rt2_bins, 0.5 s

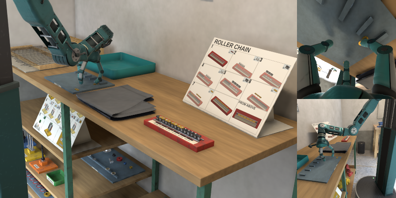R 541 117 36, -13 14 -98, -29 -95 -10, 81, tips 0 -48 152, 43 25 152, -42 24 153. Base. Camera -835 -966 551, 83 45 -33, 49 -87 3

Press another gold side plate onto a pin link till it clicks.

0 120 149 128 128 128 128 118 128 128 128 127 128 128 128 128 128 128 128 128
